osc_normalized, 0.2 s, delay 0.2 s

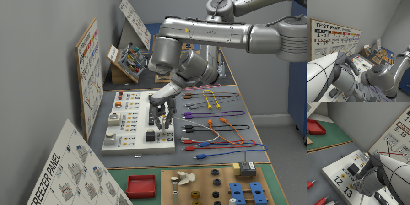R 692 209 58, 3 2 -100, 97 26 4, 0, tips 17 40 134, 17 62 136, 7 49 68, -11 47 60. L 641 269 271, -52 -63 -58, -77 63 0, 13, tips 16 -30 122, 18 -71 124, 6 -47 80, -11 -43 71. Base. Camera 665 1831 734, 3 -94 -34, -100 -2 -5

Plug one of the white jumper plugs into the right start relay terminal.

[0.000, 0.000, 0.000, 0.000, 0.000, 0.000, 1.00, 0.000, 0.000, 0.000, 0.000, 0.000, 0.000, 0.000, 0.000, 0.000, 0.000, 0.000, 0.000, 0.000, 0.000, 0.000, 0.000, 0.000, 0.000, 0.75, 0.000, 0.000, 0.000, 0.000, 0.000, 0.000, 0.000, 0.000, 0.000, 0.000, 0.000, 0.000, 0.000, 0.000, 0.000]
